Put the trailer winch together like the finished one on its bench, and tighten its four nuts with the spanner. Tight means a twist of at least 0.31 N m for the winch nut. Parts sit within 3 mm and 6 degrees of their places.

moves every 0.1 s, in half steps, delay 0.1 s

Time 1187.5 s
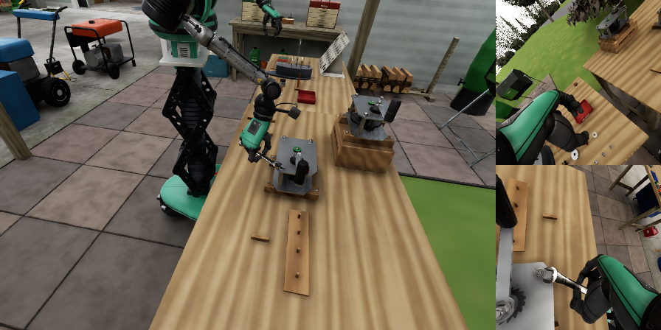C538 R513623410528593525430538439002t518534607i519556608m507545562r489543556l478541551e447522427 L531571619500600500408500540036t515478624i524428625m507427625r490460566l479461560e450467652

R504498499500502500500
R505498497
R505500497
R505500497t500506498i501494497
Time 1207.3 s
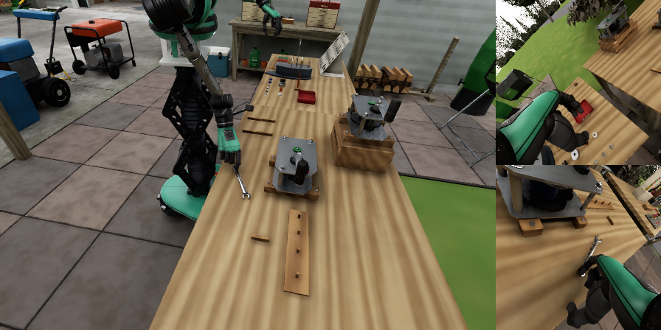C538 R487648436494598516534517408039t515510615i516583616m506543574r490540566l479539559e447522427 L531571619500600500408500540036t515478624i524428625m507427625r490460566l479461560e450467652

R478500478500516500500
R478498476500516500500
R480500476500514500500
R486500479500512500500
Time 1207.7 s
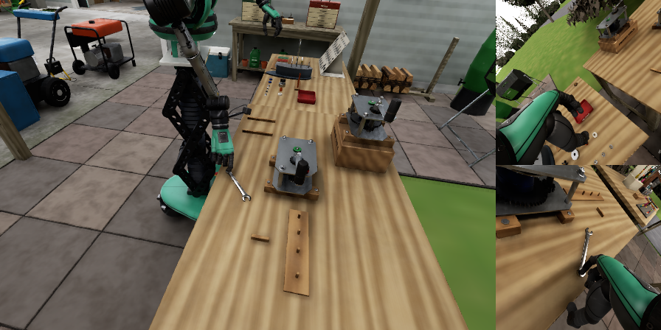C538 R482648431496598517523517404039t515510615i515584616m506543574r490540566l479539559e447520427 L531571619500600500408500540036t515478624i524428625m507427625r490460566l479461560e450467652

R491500484500510500500
R494500491
R495500495i500501500
R496500497500502502500
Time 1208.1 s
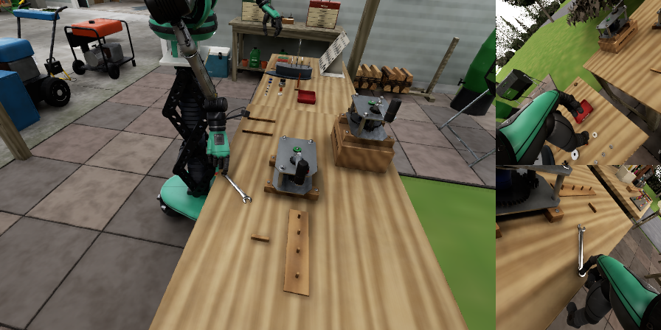C538 R480648428498598517517517403039t515510615i515584616m506543574r490540566l479539559e447519427 L531571619500600500408500540036t515478624i524428625m507427625r490460566l479461560e450467652

hold
hold
R500496500
R500492500
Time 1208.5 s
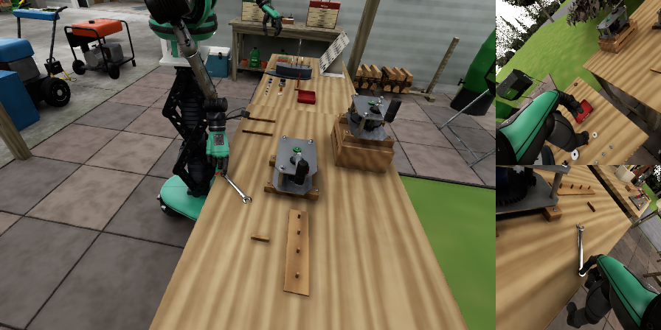C538 R479648428497598517516517403039t515510615i515584616m506543574r490540566l479539559e447519427 L531571619500600500408500540036t515478624i524428625m507427625r490460566l479461560e450467652

R500486498
R502482498500504500500t500502497i500498497
R503480492498512500500t500503500i500496500
R507482485494520501500t500501497i500498497
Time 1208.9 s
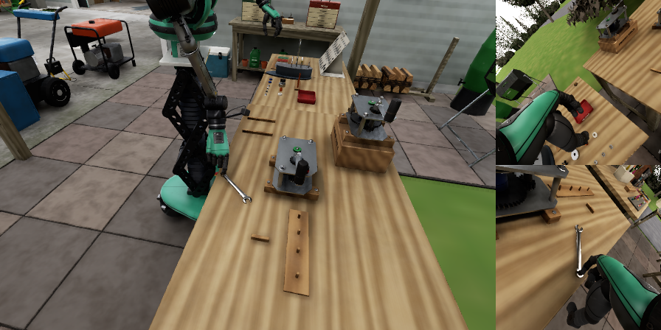C538 R480645427497599517514517402037t515511614i515583615m506543574r490540566l479539559e447516427 L531571619500600500408500540036t515478624i524428625m507427625r490460566l479461560e450467652

R510488477490526500500t500502498i500499500
R515492472488532500500t500503499i500497499m500500499r500500499l500500499
R516494470487536502500t501504495i501497494m500500501r499500500l501500500
R513496472487538502500t501503495i501497493l500500501
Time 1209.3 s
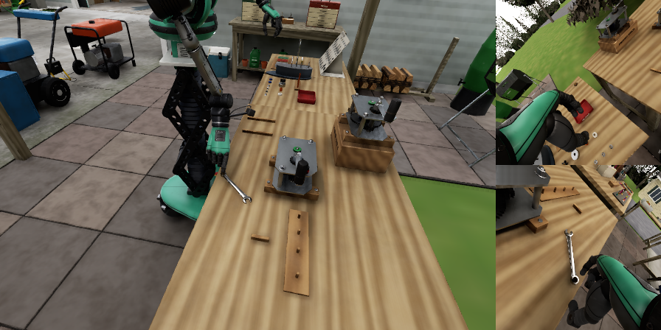C538 R482642423500599511498511401034t515513612i515581614m506543574r490540566l479539559e447517427 L531571619500600500408500540036t515478624i524428625m507427625r490460566l479461560e450467652

R513496472489536502500i501498495r500500501l500500501
R513496472489536502500t501503498i501496499
R513498472491536502500t501505499i501495500
R513502472494538501500i500495500
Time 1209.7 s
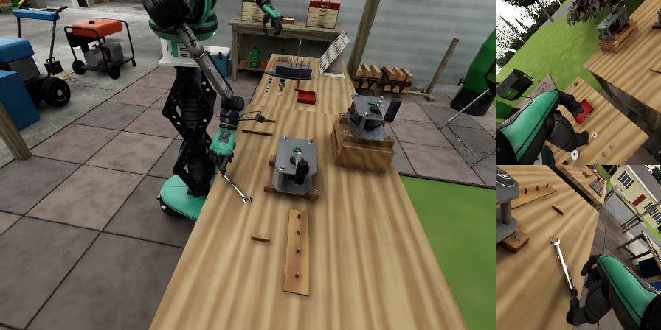C538 R484642417500600503472503404028t516517607i516576607m506543575r490540566l479539560e447522427 L531571619500600500408500540036t515478624i524428625m507427625r490460566l479461560e450467652

R511506472496538499500t500504500i500496500
R511508472498538500500i500496500
R513510472500538500500t500502500
R513508472500538500500i500496500
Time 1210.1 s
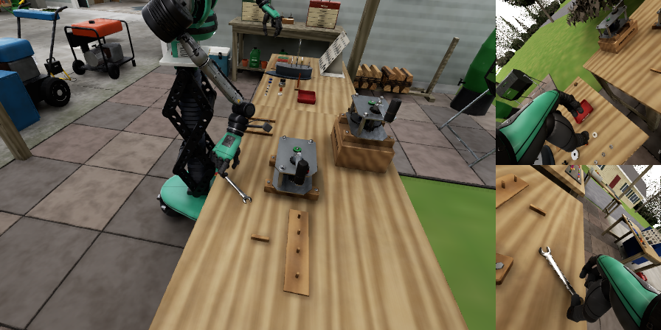C538 R487643411500600500447500415019t517522607i517570608m506543575r490540566l479539560e447530427 L531571619500600500408500540036t515478624i524428625m507427625r490460566l479461560e450467652

R511508474500538500500t500503500
R511508474500536500500t500504500
R510508479500530500500t501504500i500499500
R509504483500524500500t500501499i500497499m500500499r500500499l500500499
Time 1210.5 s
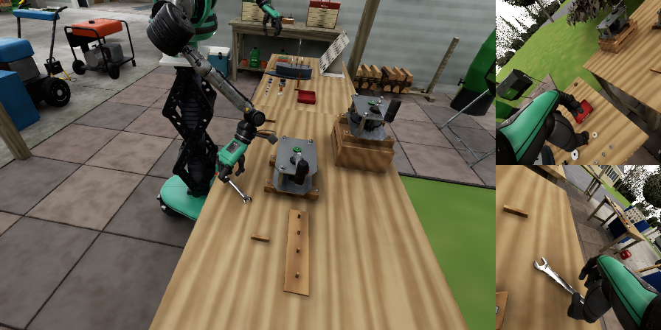C538 R489645405500600501426501433014t517525607i517567608m506543575r490540566l479539560e448538427 L531571619500600500408500540036t515478624i524428625m507427625r490460566l479461560e450467652

R504502489500516500500t501500500i500499500r499500500l501500500
R503502492498510500500i500499500r499500500
R501500496t500503499i500497499m500500498r500500498l500501499
Rt500501500i500501500m500500501r501500500l500501500
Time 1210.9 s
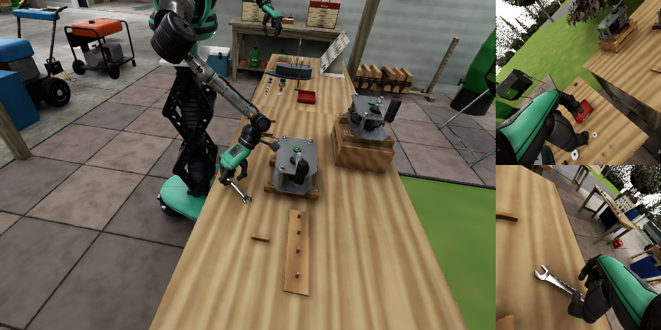C538 R491645402500600500418500443012t518527606i517565607m506543574r490540566l479539560e448542428 L531571619500600500408500540036t515478624i524428625m507427625r490460566l479461560e450467652

R500498500500500500500t500501500
R500500500i500502501r500500501l500500501
hold
R502504500500498500500
R504508501
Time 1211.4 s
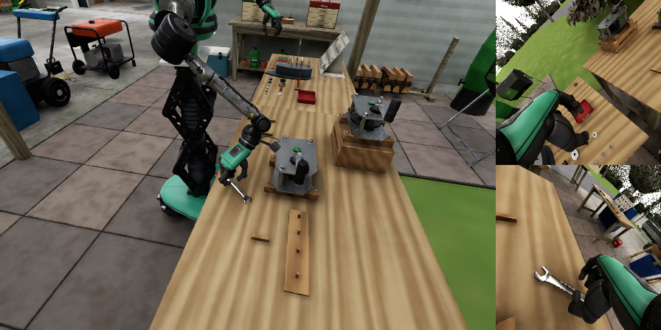C538 R491645402500600500417500444011t518529606i518566608m506543575r490540566l479540560e448543429 L531571619500600500408500540036t515478624i524428625m507427625r490460566l479461560e450467652

R504510501500496500500
R502510498
R502510498500496500500
R502510500
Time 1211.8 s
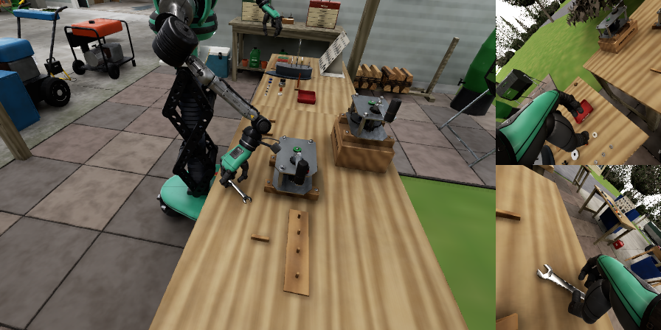C538 R491648402500600500419500442011t518529606i518566608m506543575r490540566l478540560e449545429 L531571619500600500408500540036t515478624i524428625m507427625r490460566l479461560e450467652

R502510500500498500500
R502510500
R502512500
R500512500
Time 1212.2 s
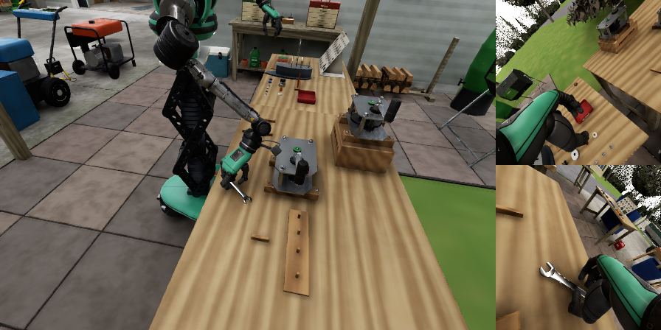C538 R492650402500600500420500441011t518529606i518566608m506543575r490540566l478540560e449547430 L531571619500600500408500540036t515478624i524428625m507427625r490460566l479461560e450467652

R498512500
R500510500
R500510500
R500510500
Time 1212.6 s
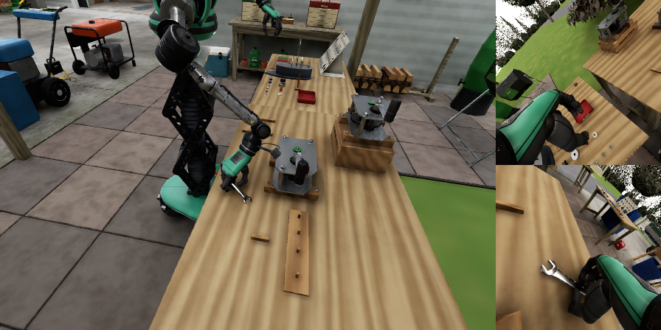C538 R492652402500600500420500441011t518529606i518566608m506543575r490540566l478540560e449549430 L531571619500600500408500540036t515478624i524428625m507427625r490460566l479461560e450467652

R500500500
hold
hold
hold
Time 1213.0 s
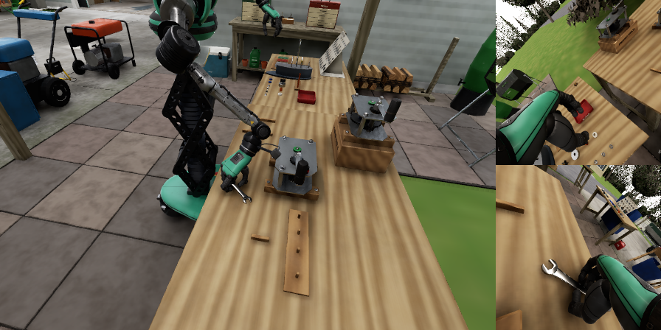C538 R492653402500600500420500441011t518529606i518566608m506543575r490540566l478540560e450550431 L531571619500600500408500540036t515478624i524428625m507427625r490460566l479461560e450467652

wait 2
Ri499500500
Rt500505500i500495500
hold
Ri501495500
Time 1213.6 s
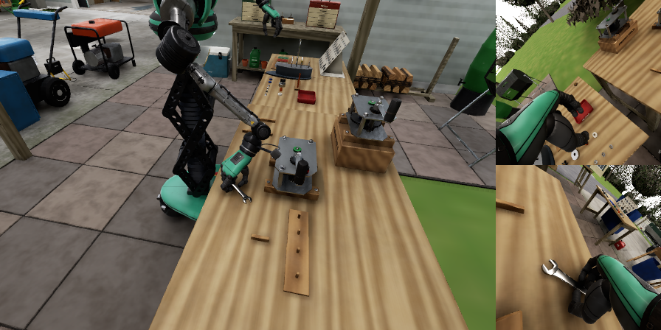C538 R492653402500600500420500441009t518530606i518565608m506543575r490540566l478540560e450550431 L531571619500600500408500540036t515478624i524428625m507427625r490460566l479461560e450467652

Ri501495500
Rt500501500i501495500
Rt500502500i500498500
Rt500499499i500499499m500500499
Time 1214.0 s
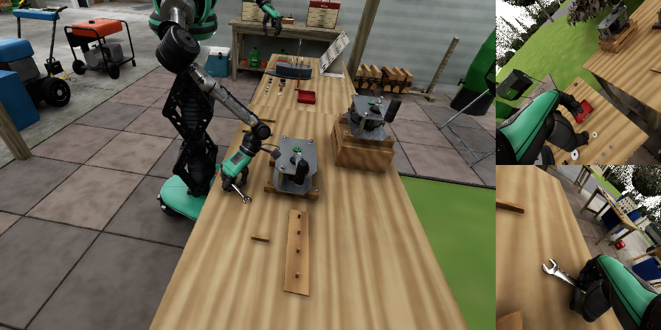C538 R492652402500600500419500441002t518533606i519558608m507543575r490540566l478540560e450550431 L531571619500600500408500540036t515478624i524428625m507427625r490460566l479461560e450467652

Rt500502498i500498498m500500497r500500497l501500498
hold
R500502500t500503499i500497499m500500497r500500497l501500497
Ri501496499m500500497r500500497
Rm500500497r500500497l500500498
Rm500500497l500500498
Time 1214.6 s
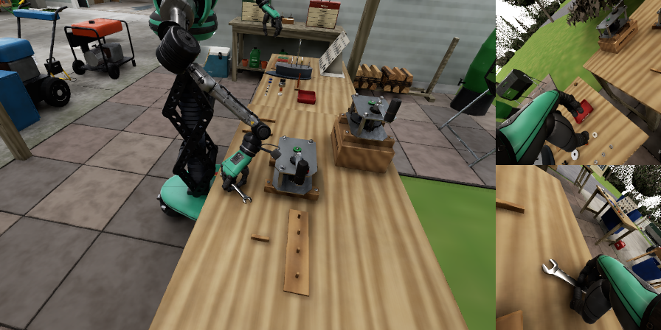C538 R492653402500600500420500441001t517534605i518558607m507543570r490540562l479540557e450550431 L531571619500600500408500540036t515478624i524428625m507427625r490460566l479461560e450467652

Rm500500497r500501498l500500498
hold
hold
Rm500501499r500501499l500501499
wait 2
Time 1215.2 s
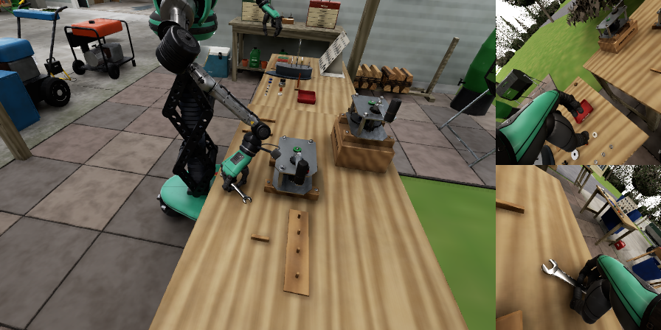C538 R492653402500600500419500441002t518534606i519558607m507544566r490541559l478541554e450550431 L531571619500600500408500540036t515478624i524428625m507427625r490460566l479461560e450467652

R500496500
R500490500
R500484500
R500482500t501504499i501495498m500500499r499501499l500500499
R498480500
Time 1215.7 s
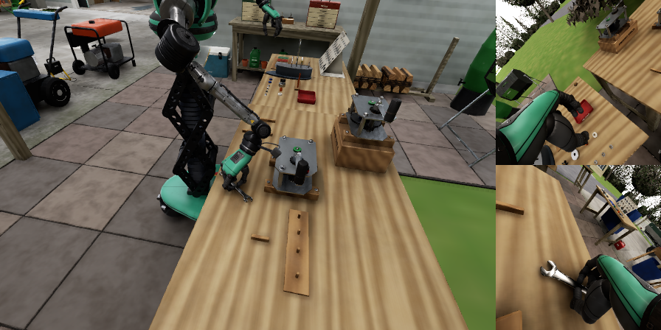C538 R492651402500600500419500441002t517534606i519557608m507544566r490541559l478541553e449548430 L531571619500600500408500540036t515478624i524428625m507427625r490460566l479461560e450467652

R498478502t501505498i500495498m500501498r500501498l500501498
R500478502
R500478500
R500484500500498500500
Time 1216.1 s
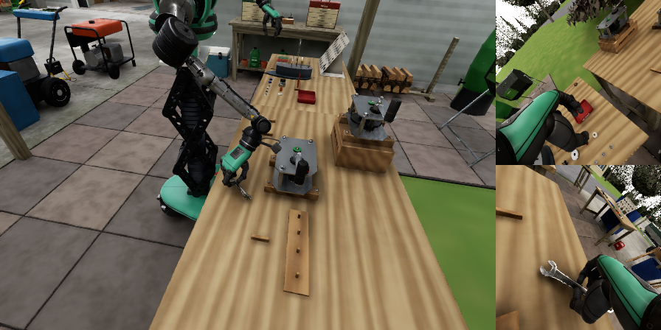C538 R492646402500600500420500441002t518534607i519555607m507545564r490543557l478542551e449543429 L531571619500600500408500540036t515478624i524428625m507427625r490460566l479461560e450467652

R500488500500498498500
R500486500503496496500t501506496m500500499r499501499
R500480500503494496500
R500472502505492495500
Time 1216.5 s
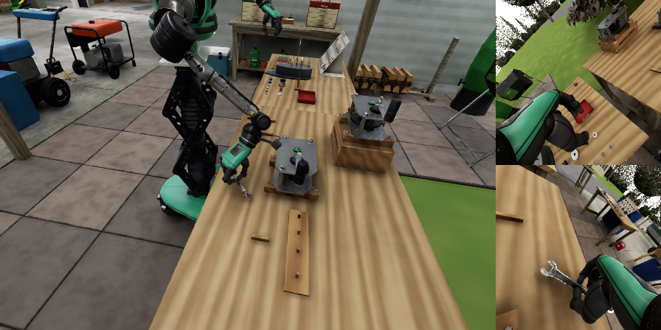C538 R492644402502600501421502439002t518534607i519555607m507545563r490543556l478542551e448541428 L531571619500600500408500540036t515478624i524428625m507427625r490460566l479461560e450467652

R499468504505490493500
R499466504505488493500
R501466508505488493500
R504468513505488493500
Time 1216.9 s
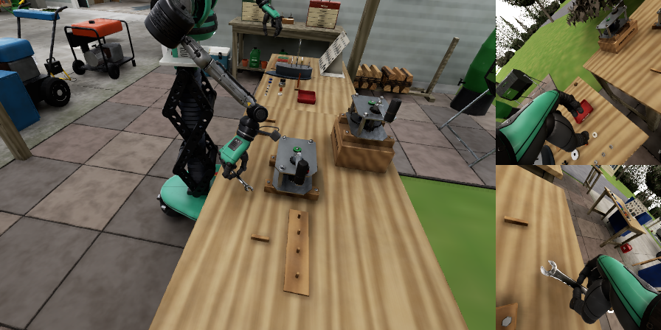C538 R492637403506600505426508433002t518534607i519556607m507545563r489543556l478542551e447528427 L531571619500600500408500540036t515478624i524428625m507427625r490460566l479461560e450467652

R505472515505488493500
R509474520505488493500
R510476522505490493500
R512476525505490493500t500506497i500497500
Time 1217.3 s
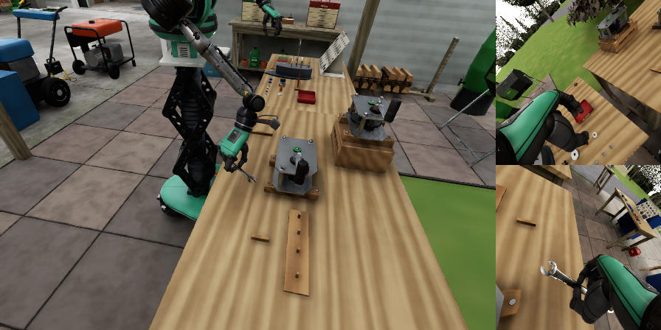C538 R493632406510599508432513428002t518534607i519556607m507545563r489543556l478542551e447521427 L531571619500600500408500540036t515478624i524428625m507427625r490460566l479461560e450467652

R512478525505490493500
R514478525505490493500
R514478525505490493500
R514476525505488493500
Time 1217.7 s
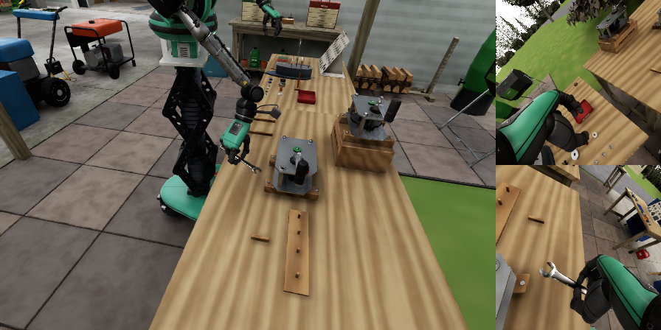C538 R496628412515598513438519424002t517534607i518556608m507545563r489543556l478542551e447514428 L531571619500600500408500540036t515478624i524428625m507427625r490460566l479461560e450467652

R512478525505488493500
R511480518503488494500
R510480512503488494500
R512484502503486496500
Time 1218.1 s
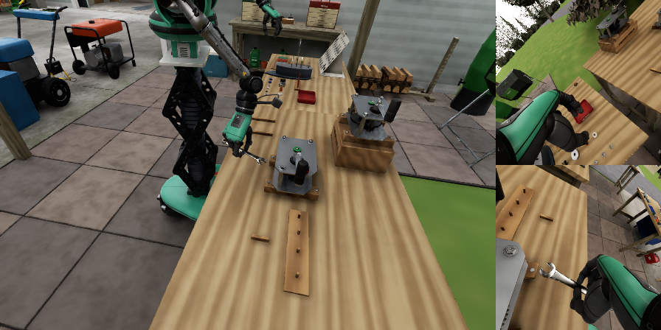C538 R499623416518597517445524420002t517534607i518556608m507545563r489543556l478542551e446509429 L531571619500600500408500540036t515478624i524428625m507427625r490460566l479461560e450467652

R510486490503482496500
R510490477502480498500
R508490469500480500500
R508492465500480500500
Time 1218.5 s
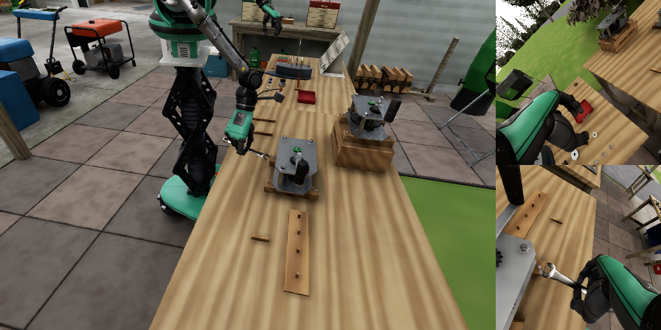C538 R501621415518596521456527414002t517534607i518556608m507545563r489543556l478542551e445506430 L531571619500600500408500540036t515478624i524428625m507427625r490460566l479461560e450467652

R508494465500480500500
R510496467500480500500
R512498470498482500500
R513500476498486500500
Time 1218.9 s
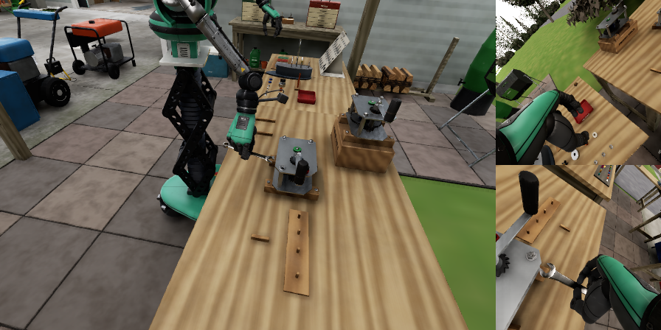C538 R503619407514596524470527408002t517534607i518556609m507545563r489543556l478542551e445505430 L531571619500600500408500540036t515478624i524428625m507427625r490460566l479461560e450467652

R511502484500492500500
R508502489500496500500
R505502495
R503502496
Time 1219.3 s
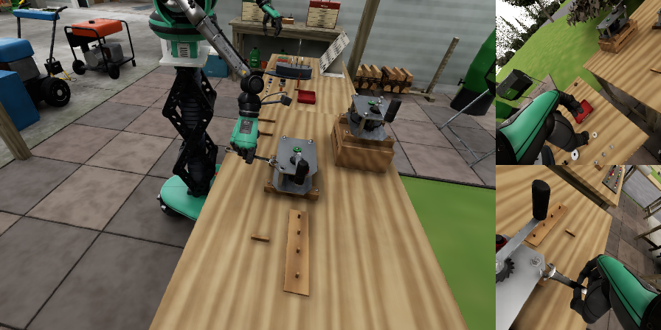C538 R505620404513596524475527407002t517534607i518556609m507545563r489543556l478542551e445507429 L531571619500600500408500540036t515478624i524428625m507427625r490460566l479461560e450467652

hold
hold
hold
R500498500500498498500
hold
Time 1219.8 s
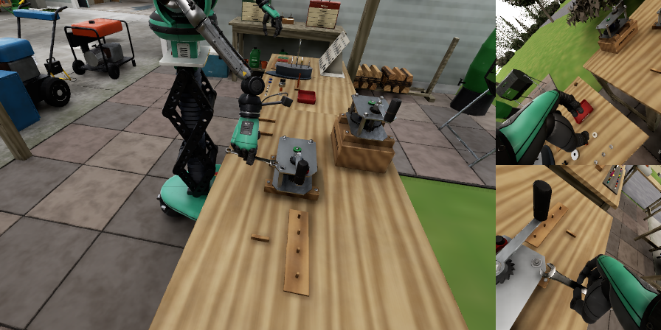C538 R505620404513596524475526407002t517534607i518556609m507545563r489543556l478542551e445508429 L531571619500600500408500540036t515478624i524428625m507427625r490460566l479461560e450467652

R502500500498500498500
R502502500499500496500
R504504499499498494500
R507504497497498493500
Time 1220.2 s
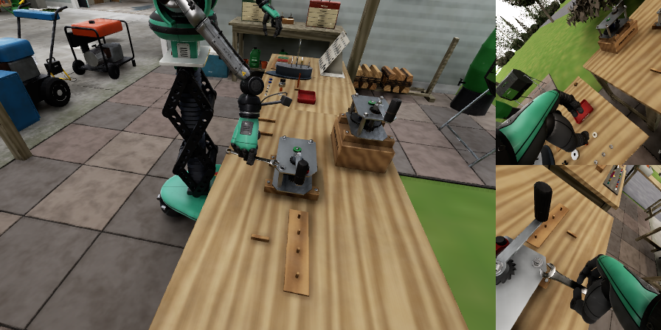C538 R505621404515596524476527407002t517534607i518556609m507545563r489543556l478542551e445507429 L531571619500600500408500540036t515478624i524428625m507427625r490460566l479461560e450467652

R506504499
R506504499499500496500
R507502497
R505502497498500498500
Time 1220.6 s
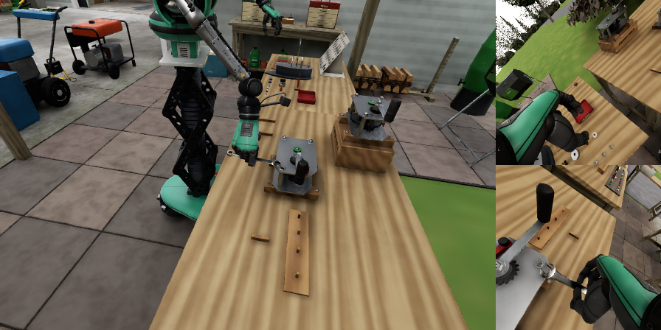C538 R507622403518596523478526406002t517534607i518556609m507545563r489543556l478542551e445509429 L531571619500600500408500540036t515478624i524428625m507427625r490460566l479461560e450467652

R502500498
hold
hold
R502500500
R504500499498498502500
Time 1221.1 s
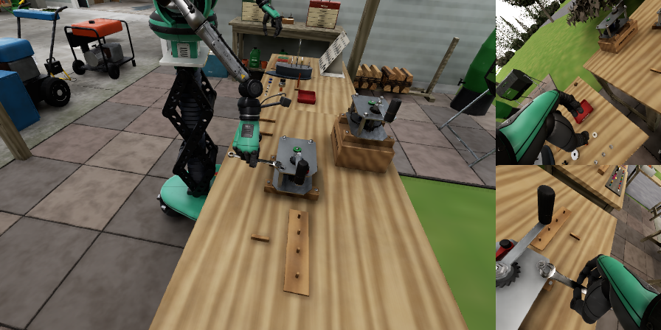C538 R507622403519596522479526406002t517534607i518556609m507545563r489543556l478542551e445509429 L531571619500600500408500540036t515478624i524428625m507427625r490460566l479461560e450467652

hold
R504500499498500502500
R504500499
R504500499
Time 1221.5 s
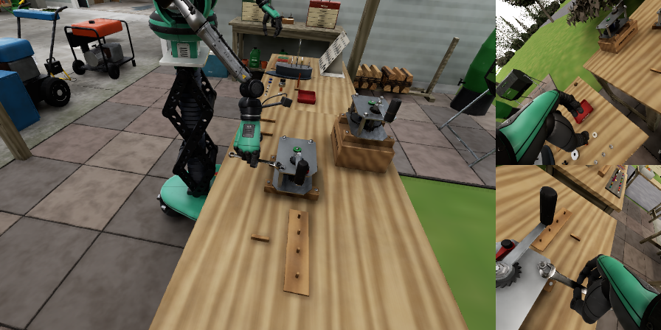C538 R508622403518596521479524405002t517534607i518556609m507545563r489543556l478542551e446510428 L531571619500600500408500540036t515478624i524428625m507427625r490460566l479461560e450467652

R503498496
R503498496
R504498499
R504500499
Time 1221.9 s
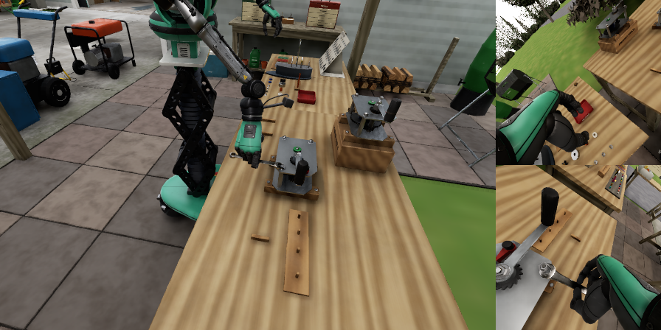C538 R509622402518596521479524405002t517534607i518556609m507545563r489543556l478542551e446511428 L531571619500600500408500540036t515478624i524428625m507427625r490460566l479461560e450467652

R504500499
R504500499
R504500499
R504500499
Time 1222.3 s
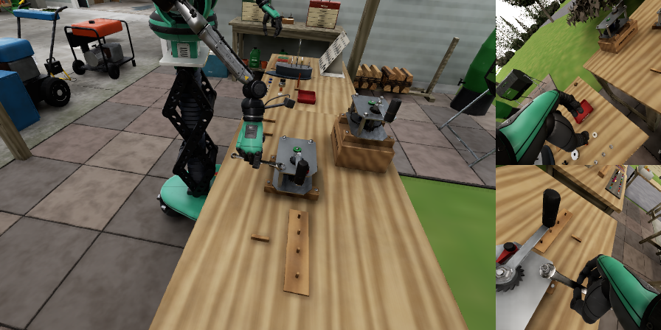C538 R510622402518596521479524405002t517534607i518556609m507545563r489543556l478542551e446512428 L531571619500600500408500540036t515478624i524428625m507427625r490460566l479461560e450467652

R504498499
R505498497
hold
hold
